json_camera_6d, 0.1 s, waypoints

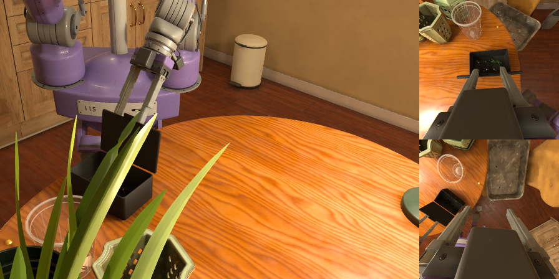R -414 -121 578, -9 84 53, -99 0 -15, 80. L -167 -55 859, -38 92 -5, -86 -33 39, 48. Camera 600, 9 -84 -53
{"right": {"position": [-0.414, -0.121, 0.578], "rotation": [0.128, 0.538, -0.833, -0.988, -0.003, -0.154], "gripper": 0.080}, "left": {"position": [-0.167, -0.055, 0.859], "rotation": [-0.345, -0.195, -0.918, -0.857, -0.333, 0.392], "gripper": 0.048}}

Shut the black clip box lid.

{"right": {"position": [-0.414, -0.121, 0.578], "rotation": [0.128, 0.538, -0.833, -0.988, -0.003, -0.154], "gripper": 0.080}, "left": {"position": [-0.166, -0.056, 0.859], "rotation": [-0.342, -0.188, -0.921, -0.861, -0.331, 0.387], "gripper": 0.040}}
